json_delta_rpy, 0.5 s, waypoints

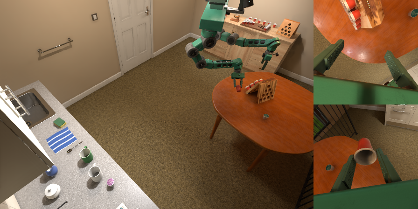R 376 -295 154, 22 -80 -55, -97 -26 0, 50. L 569 -7 255, 0 0 -100, 0 -100 0, 104. Base. Camera 58 -1773 1301, -22 64 -73, 95 33 0

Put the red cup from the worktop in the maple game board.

{"right": {"position": {"x": -1.2, "y": -0.5, "z": -0.3}, "rotation": {"roll": 0.0, "pitch": 0.0, "yaw": 0.1}, "grip": 0.46}, "left": {"position": {"x": -1.1, "y": -0.7, "z": -0.6}, "rotation": {"roll": 0.1, "pitch": 0.1, "yaw": 0.0}}, "base": {"forward": 35.6, "left": 132.8, "turn_left": 16.2}}
